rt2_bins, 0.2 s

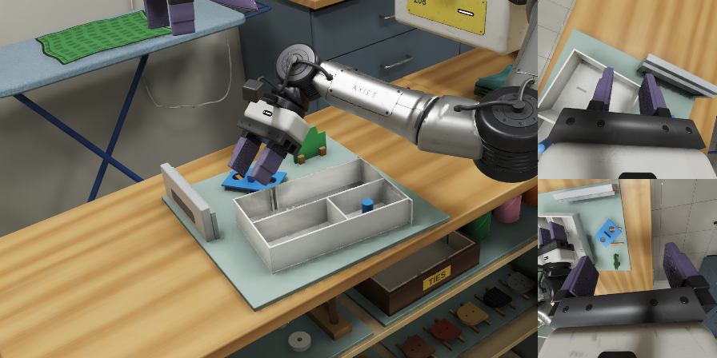R 607 -123 295, 12 12 -99, 1 -99 -12, 94. L 622 131 125, 75 16 -65, 22 -98 1, 38. Base. Camera 1010 905 640, -40 -75 -53, -84 53 -11

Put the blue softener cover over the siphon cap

0 128 128 128 128 128 128 0 113 96 117 127 132 154 151 128 128 128
